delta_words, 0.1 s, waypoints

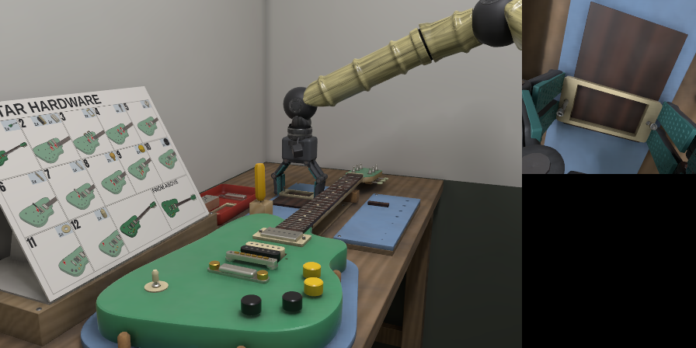R 99 367 1280, 0 100 0, -90 0 43, 98. Base. Camera 379, 0 24 97, 100 0 0

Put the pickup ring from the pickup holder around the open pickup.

R left 1 up 2 tipaway 0 close 7 B500500500
